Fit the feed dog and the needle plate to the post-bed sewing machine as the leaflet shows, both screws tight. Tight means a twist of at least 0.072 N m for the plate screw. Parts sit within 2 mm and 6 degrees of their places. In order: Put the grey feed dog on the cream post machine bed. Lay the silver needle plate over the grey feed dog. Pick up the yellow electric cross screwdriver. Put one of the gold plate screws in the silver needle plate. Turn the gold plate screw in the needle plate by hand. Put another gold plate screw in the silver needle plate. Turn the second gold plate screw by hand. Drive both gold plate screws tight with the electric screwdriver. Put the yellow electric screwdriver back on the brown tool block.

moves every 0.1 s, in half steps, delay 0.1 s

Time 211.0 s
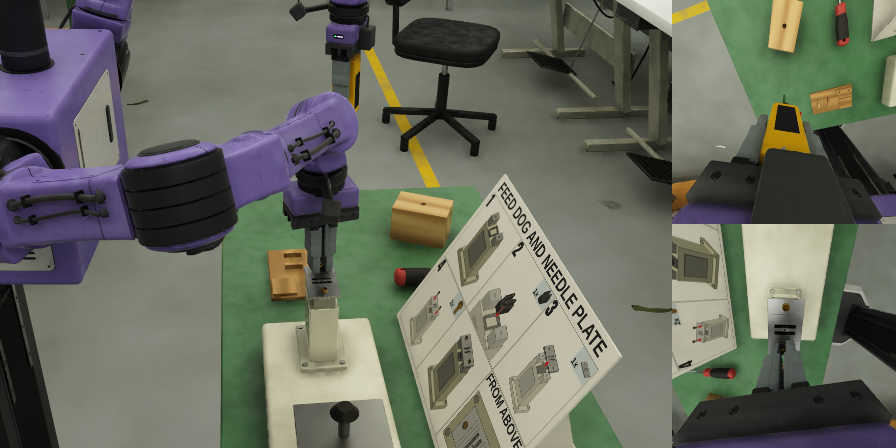C531 R497663479500600499404500472008e465592403 L508636578499600501467500405047e430549573

R500500500500524500500
hold
hold
hold
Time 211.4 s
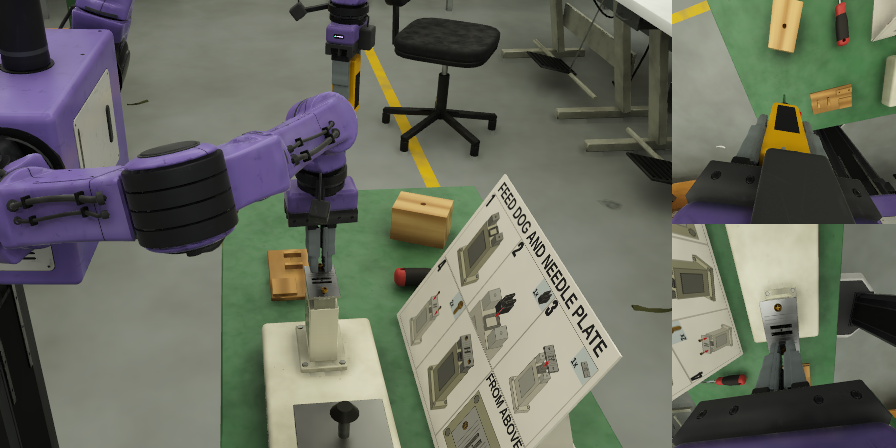C531 R497663479500600499402500483008e465592403 L508636578499600501467500405047e430549573

hold
R502500500500504500500
R502500500502520500500
R500500500502538500500
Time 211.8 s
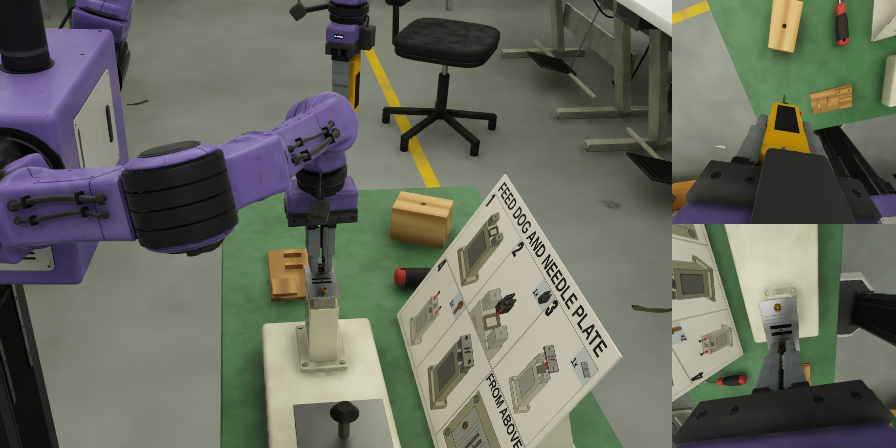C531 R497663479500600499401500485008e465592403 L508636578499600501467500405047e430549573

R500500500502554500500
R500500500500562500500
R500500500500566500500
R500500500500562500500
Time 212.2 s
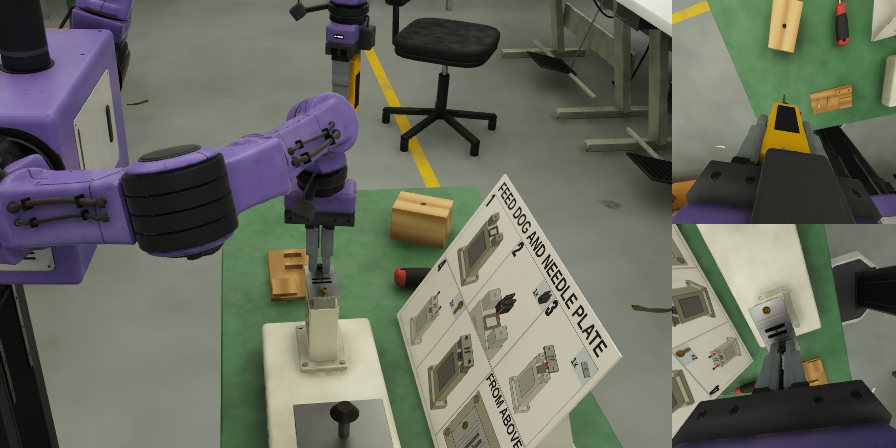C531 R497663479499600499401500514008e465593403 L508636578499600501467500405047e430549573

R502500500500546500500
hold
hold
hold
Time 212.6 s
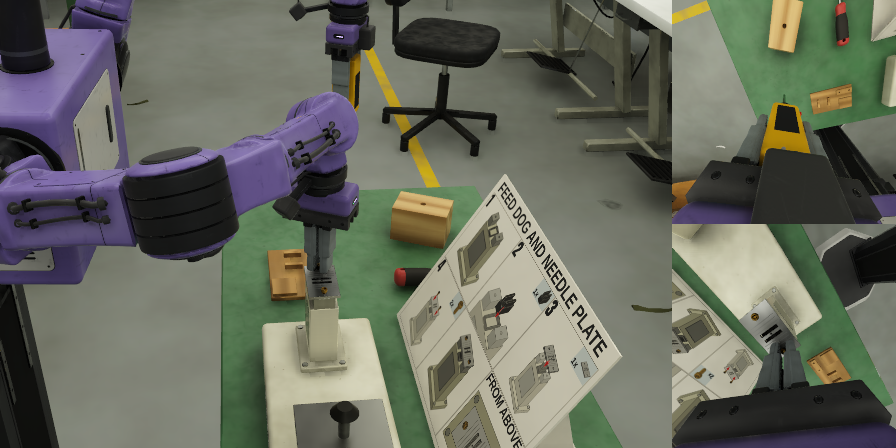C531 R497663479499600499406499534008e466593403 L508636578499600501467500405047e430549573

hold
R502500498500500498500
hold
hold
hold
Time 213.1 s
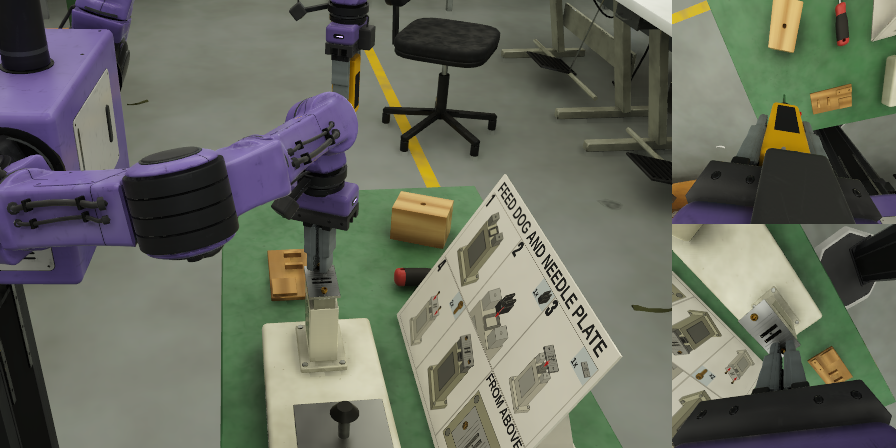C531 R497663479500600499406500535008e466593403 L508636578499600501467500405047e430549573

R500500500500500500507
hold
hold
hold
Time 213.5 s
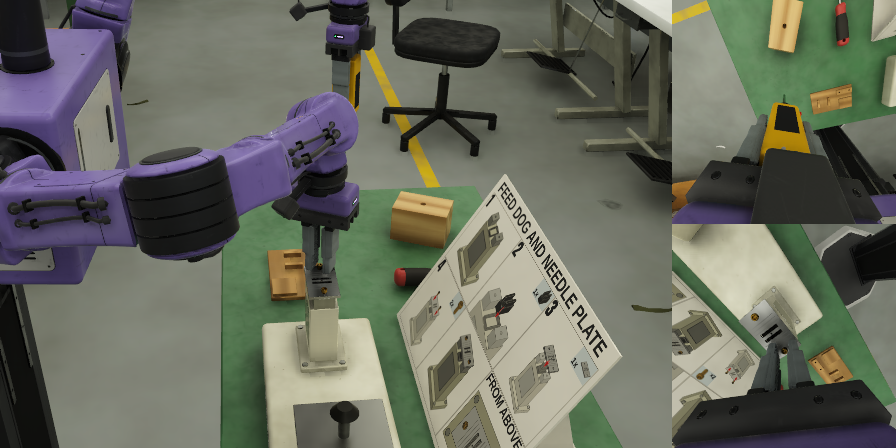C531 R497663479499600499406500535015e466593403 L509636578499600501467500405047e430549573

hold
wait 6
R500500498500486500500
R500500498500462500500
R498500498500438500500
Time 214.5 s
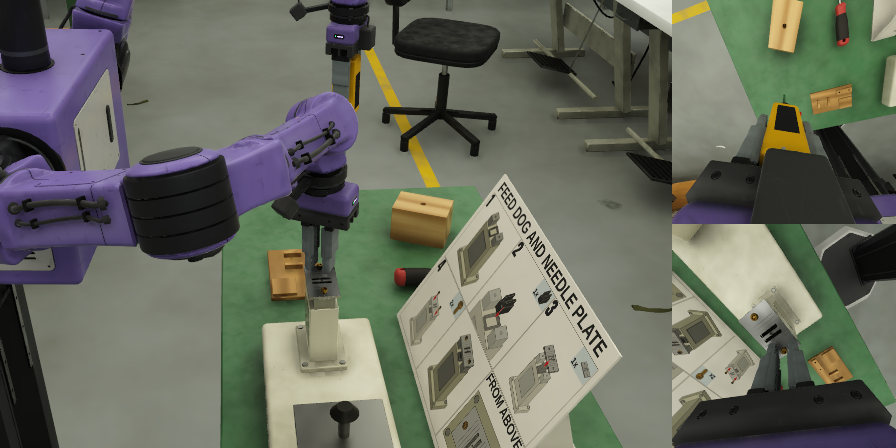C531 R497663479499600499405500532015e466593403 L509636578499600501467500405047e430549573

R498498500500422500500
R498498500500414500500
R500500500500412500500
R500500500500412500500
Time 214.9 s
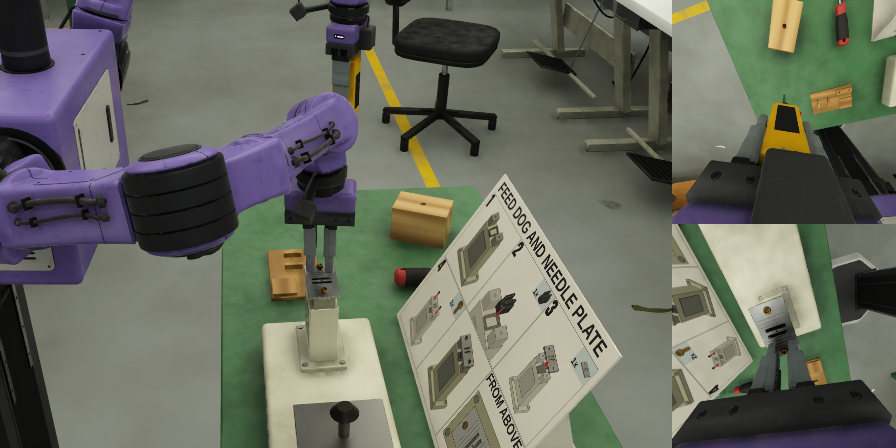C531 R497663479500600499400500493015e465592403 L509636578499600501467500405047e430549573

R500500500500412500500
R498500500500412500500
R498500500500412500500
R498500500500414498500
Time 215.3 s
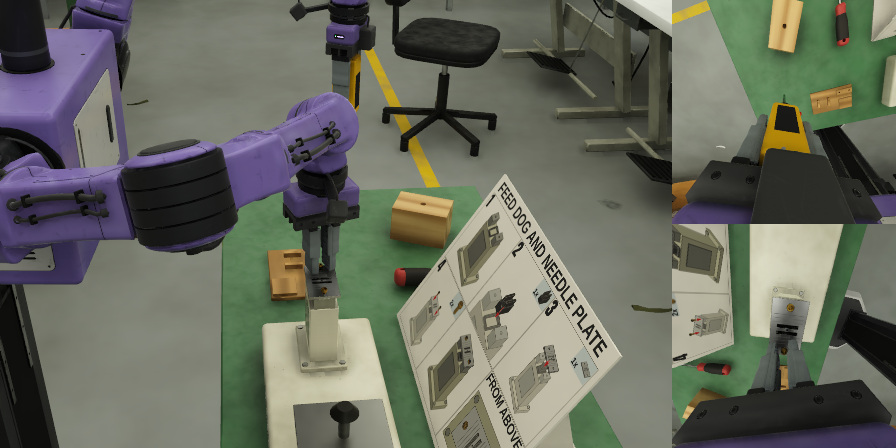C531 R498663479500600499414500449015e465591403 L509636578499600501467500405047e430549573

R498498500500414498500
R500498500500414498500
R500498500498412500500
R500500500498412500500
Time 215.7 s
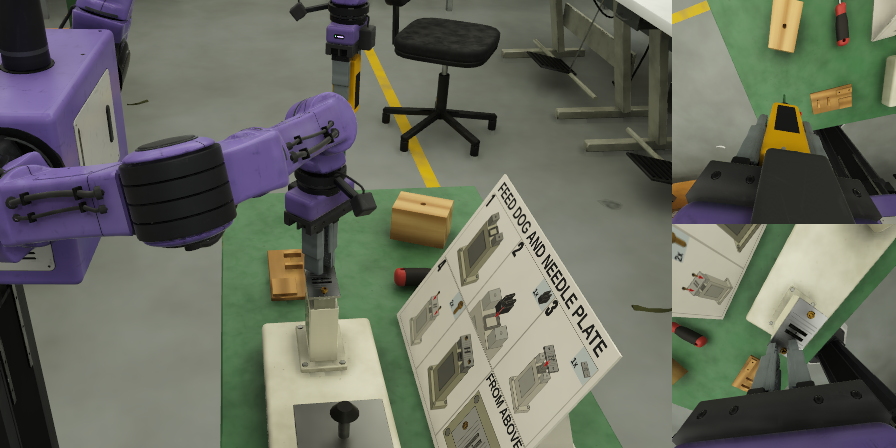C531 R498663479501600499446500416015e465590404 L509636578499600501467500405047e430549573

R500500500498412500500
R500500500500412500500
R500500498500412500500
R498500498500412500500
